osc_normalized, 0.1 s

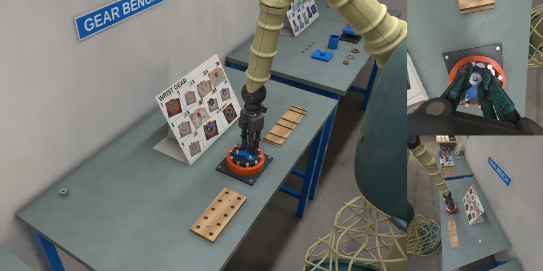R 537 -167 82, -1 0 -100, -68 73 1, 21. Base. Camera 455 971 1019, 18 -76 -62, -98 -22 -1

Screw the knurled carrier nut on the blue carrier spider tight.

[0.006, 0.002, 0.000, -0.002, 0.000, -0.214, 1.00, 0.000, 0.000, 0.000]
